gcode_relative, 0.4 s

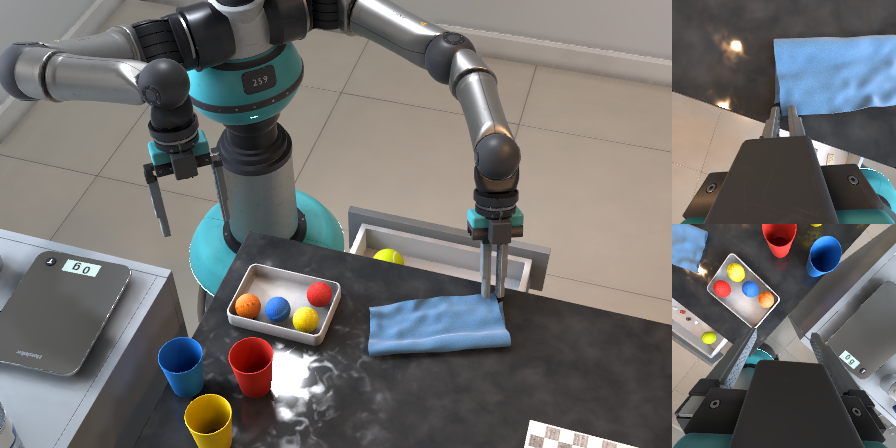R 424 -247 941, 19 -2 -98, -14 -99 0, 80. L 636 163 767, 36 -17 -92, -36 -93 4, 11. Camera 1386 -457 1923, -63 29 -72, 45 89 -3

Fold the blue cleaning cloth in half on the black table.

T2 G91 G1 X0.4 Y-0.1 Z-3.9
